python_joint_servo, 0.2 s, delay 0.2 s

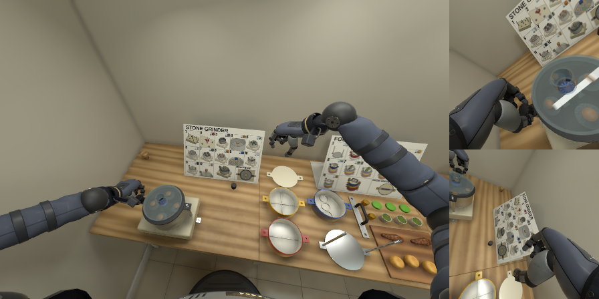R joints 47 51 -43 109 70 -71 -2, 531 -200 377, 0 0 -100, 70 71 0, 27, tips 14 18 124, 15 75 126, 6 44 74, -10 40 66, -22 39 60. L joints 26 74 -66 110 24 -34 59, 438 352 176, -1 -1 -100, -99 11 1, 11, tips 15 -28 125, 18 -63 125, 7 -44 70, -10 -42 62, -22 -40 56. Torso joints 924. Base. Head 0 49. Camera 128 0 833, 66 0 -75, 0 -100 0
right.servo_j([0.812, 0.893, -0.742, 1.897, 1.217, -1.235, -0.041])
right.gripper.move(0.027)
right.move_thumb(0.014, 0.018, 0.124)
right.move_index(0.015, 0.075, 0.126)
right.move_middle(0.006, 0.044, 0.074)
right.move_ring(-0.010, 0.040, 0.066)
right.move_little(-0.022, 0.039, 0.060)
left.servo_j([0.457, 1.300, -1.155, 1.921, 0.420, -0.589, 1.037])
left.gripper.move(0.011)
left.move_thumb(0.015, -0.028, 0.125)
left.move_index(0.018, -0.063, 0.125)
left.move_middle(0.007, -0.044, 0.070)
left.move_ring(-0.010, -0.042, 0.062)
left.move_little(-0.022, -0.040, 0.056)
torso.move(0.924)
base.move(0.000, 0.000, 0.000)
head.move(0.001, 0.850)

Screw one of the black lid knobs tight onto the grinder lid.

right.servo_j([0.814, 0.891, -0.743, 1.893, 1.217, -1.236, -0.043])
right.move_thumb(0.014, 0.017, 0.124)
right.move_ring(-0.010, 0.040, 0.065)
right.move_little(-0.022, 0.040, 0.059)
left.servo_j([0.459, 1.298, -1.157, 1.916, 0.425, -0.587, 1.031])
left.gripper.move(0.000)
left.move_thumb(0.010, -0.046, 0.122)
left.move_index(0.023, -0.048, 0.121)
left.move_ring(-0.010, -0.042, 0.063)
left.move_little(-0.021, -0.040, 0.056)
head.move(-0.001, 0.848)
